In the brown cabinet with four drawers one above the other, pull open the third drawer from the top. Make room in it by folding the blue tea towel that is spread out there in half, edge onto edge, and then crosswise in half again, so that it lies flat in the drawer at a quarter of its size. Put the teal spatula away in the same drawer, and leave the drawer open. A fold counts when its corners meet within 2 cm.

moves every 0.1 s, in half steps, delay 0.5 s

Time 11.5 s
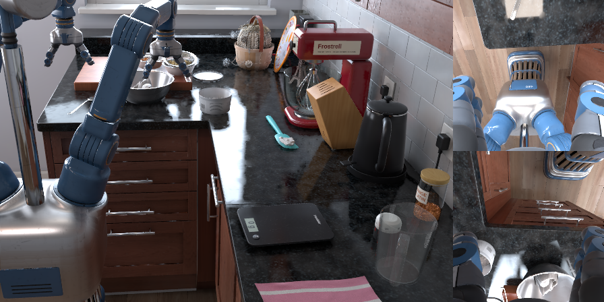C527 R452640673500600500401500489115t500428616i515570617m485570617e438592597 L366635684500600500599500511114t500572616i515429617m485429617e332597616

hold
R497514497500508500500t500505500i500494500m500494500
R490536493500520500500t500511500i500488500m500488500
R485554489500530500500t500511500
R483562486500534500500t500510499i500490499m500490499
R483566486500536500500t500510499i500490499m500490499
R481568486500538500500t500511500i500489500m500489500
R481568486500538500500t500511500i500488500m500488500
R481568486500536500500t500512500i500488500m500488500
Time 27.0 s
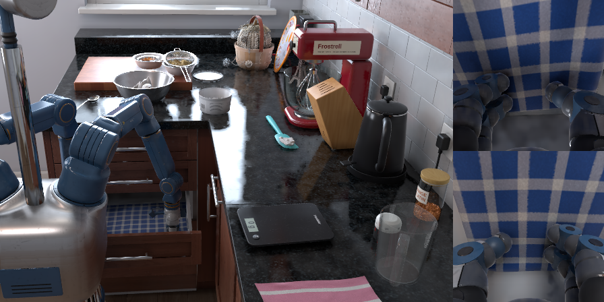C527 R455799663500600500489500599039t500469616i515531617m485531617e426673666 L367799654500600500511500401039t500531616i515469617m485469617e363667647

R496466555t500501499e494466500 L498464547t500500499i500500499
R495476572e483482501 L498476562m500500499e439486529
R494486574 L496486566e442502526
R498490562 L497490556
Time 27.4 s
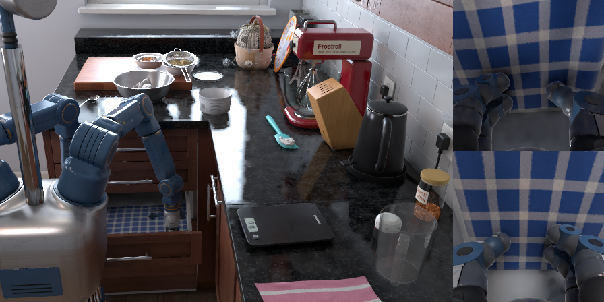C527 R455797659500600500489500599041t500467616i515531617m485531617e425671666 L366797652500600500511500401040t500532616i515469618m485469617e366665646

R497494545 L498494539
R497496522 L500496521
hold
hold
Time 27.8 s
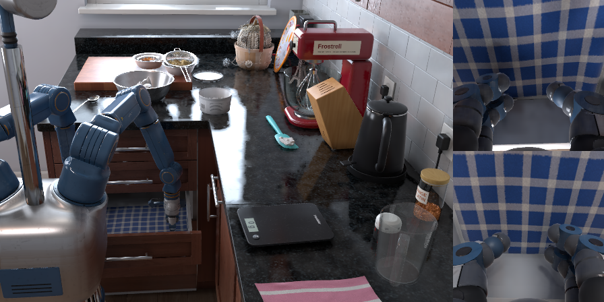C527 R454789670500600500489500599041t500467616i516531617m485531617e423664667 L366789661500600500511500401040t500533616i515470617m485470617e357659650

R500500500
R500504500 L500504500
R499522504 L500522500
R500542508 L499540502
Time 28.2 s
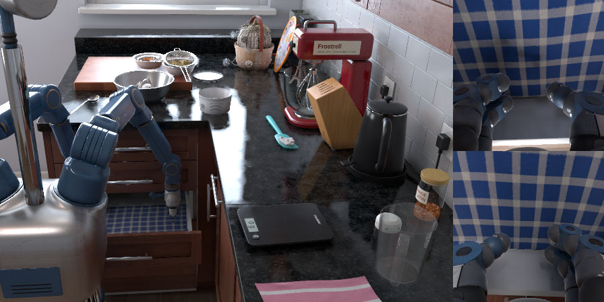C527 R454788680500600500489500599041t500468616i516531617m485531617e417666668 L366788670500600500511500401040t500532615i515470617m485470617e349660653

R500542506 L499542502
R499532504 L499534502
R499526502 L500526500
R500522500 L500520500
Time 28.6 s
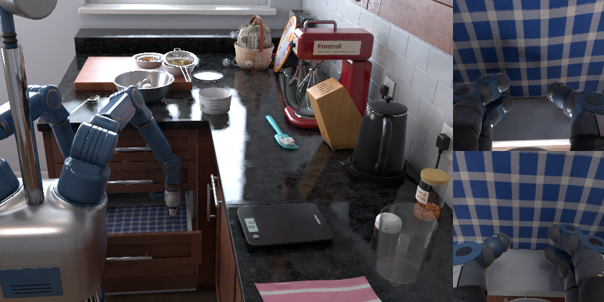C527 R454788680500600500489500599041t500468616i516531617m485531617e418666668 L366789670500600500511500401040t500532615i515470617m485470617e350660653

L500512500
R500504500
R500504500t500504500i500495500m500496500 Lt500496500i500504500m500504500
hold
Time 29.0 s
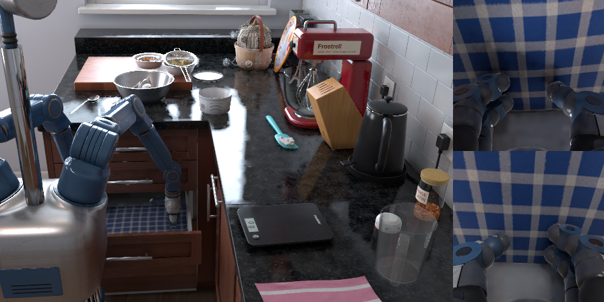C527 R454797681500600500489500599041t500468616i516531617m485531617e418675667 L366797670500600500511500401040t500532615i515470617m485470617e350668654

R500504500m500495500
Rt500504500i500495500m500495500 Lt500496500i500504500m500504500
Rt500504500i500495500m500495500 Li500504500m500504500
Rm500495500 Lt500496500i500504500m500504500
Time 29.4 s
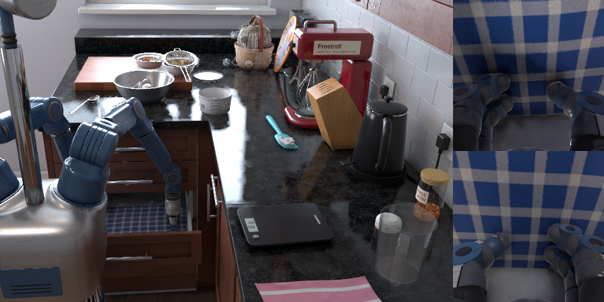C527 R454799681500600500489500599040t500468615i516530617m485531617e418677667 L366799670500600500511500401040t500533615i515470617m485470617e350671654

Rt500504500i500495500m500495500 Li500504500m500504500
Rt500504500i499495500m500495500 Lt500497500i500504500m500504500
Ri500495500m500495500 Lt500497500i500504500m500504500
Rt500504501i500495500m500495500 Lt500497501i500504500m500504500
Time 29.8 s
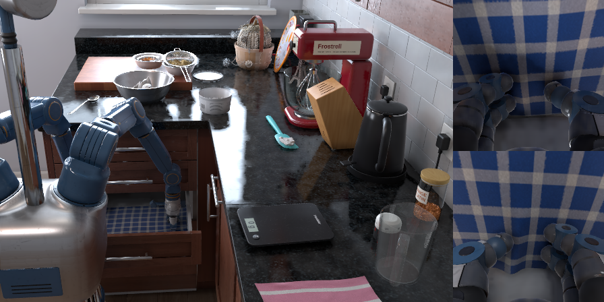C527 R454799681500600500489500599032t500471615i516526617m485526617e418677667 L366799670500600500511500401032t500529615i515474617m485474617e350671654

Ri500495500m500495500 Lt500497501i500504500m500504500
Rt500504501i500495500m500495500 Lt500497501i500504500m500505500
Rt500505500i500495500m500495500 Lt500496500i500504500m500505500
Rt500505500i500493503m500493503 Lt500495500i500505500m500505500
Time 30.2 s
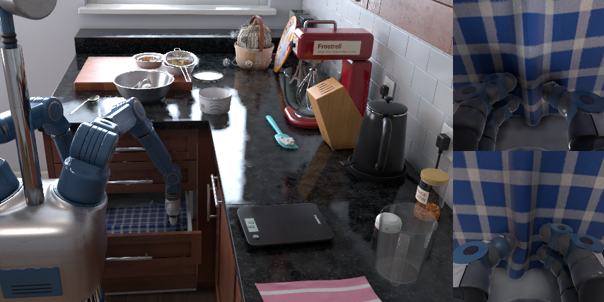C527 R454799681500600500489500599023t500475615i516521617m485521617e418677667 L366799671500600500511500401025t500526615i515478617m485478617e350671654

Rt500505500i500493502m500493502 Li500505500m500505500
Rt500505500i499493501m500493501 Lt500496501i500505502m500506503
Rt500505500i499495499m500495499 Lt500496501i500506503m500506503
Rt500505500 Lt500495500i500507502m500507501
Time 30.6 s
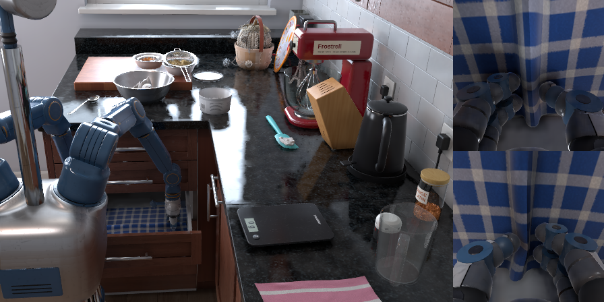C527 R454799681500600500489500599015t500479616i516516618m485516618e418677667 L366799670500600500511500401018t500523616i515482617m485482617e350671654

Rt500505500 Lt500494500i500506500
Rt500506499 Lt500494500i500504499m500503499
Rt500506499 Lt500494500m500502499
Rt500501499i500498499m500498499 Lt500494499i500499500m500502499
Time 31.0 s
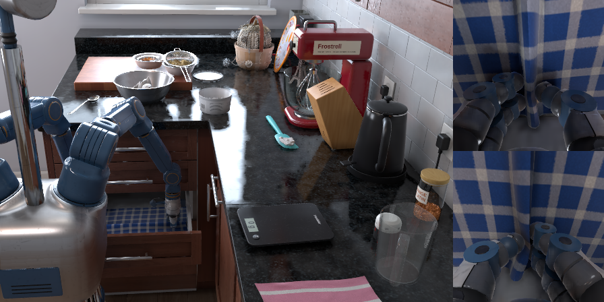C527 R454798682500600501489499599001t500484616i516508620m485508620e418677667 L366798671500600500511500401008t500518616i515486618m485488619e350671654

Rt500503498i500501500m500501500 Lt500497499i500498501
Rt500506497i500498499m500498499 Lt500499499
Rt500509495i500495498m500495498 Lt500496498i501500500m501500500
Rt500509494i500494497m500494497 Lt500493496i500503499m500502499
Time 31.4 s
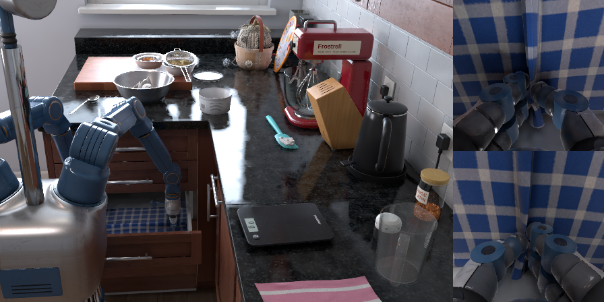C527 R454798682500600501489499599000t500488617i515507619m485507619e418677667 L366798671500600501511501401000t500513617i515493619m485493619e350670653

Lt500490494i500506497m500505497
Lt500490494
Rt500510494i500495497m500494497
hold
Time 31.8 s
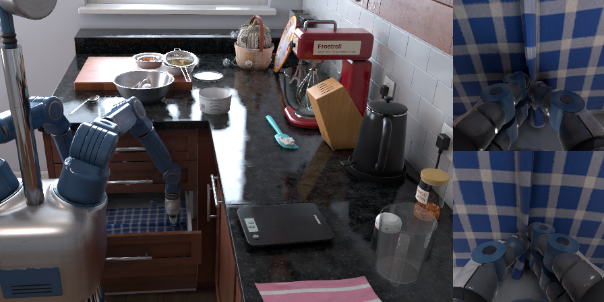C527 R454798682500600501489499599000t500489616i515508619m485508619e418677667 L366798671500600501511501401000t500512617i515492620m485493619e350670653

hold
R502484494 L499486496
R500462492 L499464491
R502448494 L500448492
R503446490498500499500 L500446492498500499500
R504444487496500499500 L500444485496500499500
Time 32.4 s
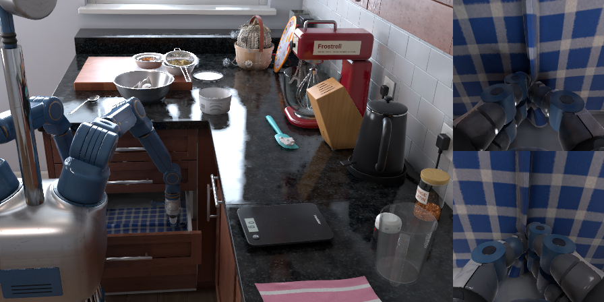C527 R454798682500600501489499599000t500489616i516506619m485506619e418677667 L366798671500600501511501401000t500510616i515493619m484493619e350670653

R504442480496500501500 L500442479494500500500
R506440468494500500500 L503440470494500500500
R508440461490500499500 L505442462492500500500
R507442456488500498500 L503444455488500498500
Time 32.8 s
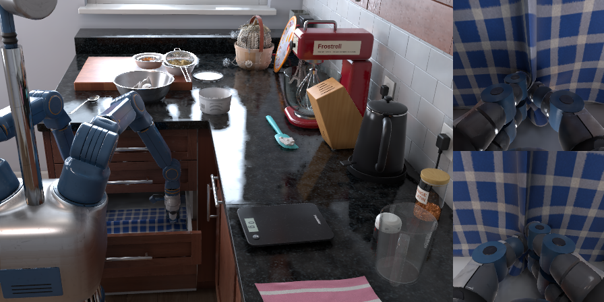C527 R454792680500600500489500599000t500490616i517505618m484506619e418670668 L366792670500600500511500401000t500510616i515493619m484493619e351663653

R507446450486500498500 L505448451486500498500
R509452442486500498500 L506454445485500500500
R511460438484500497500 L506460441484500499500
R512466435484500497500 L505466437484500497500
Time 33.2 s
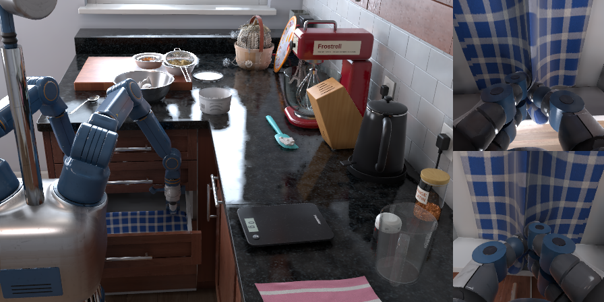C527 R455779676500600497489503599000t500490616i517505618m484506619e416659667 L367779665500600497511497401000t500510616i515493619m484493619e349651652

R512472435482500497500 L505472437484500497500e475486501
R512478435482500499500 L507480437484500499500
R511486436484500499500 L506486439484500499500
R509492444486500498500 L506492445484500499500
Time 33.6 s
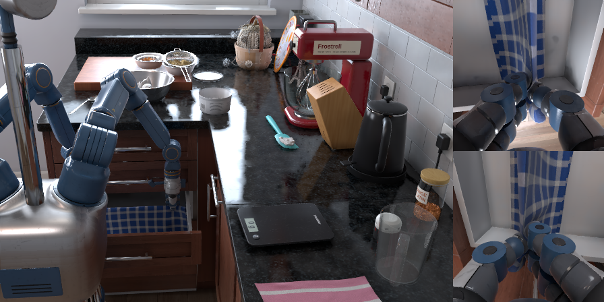C527 R456767665501599488489512599000t500490616i517505618m484506619e412650666 L368767655501599488511488401000t500510616i515493619m484493619e345640650

R508494454489500496500 L506496454488500498500
R506496473492500498500 L502498473492500498500
hold
hold
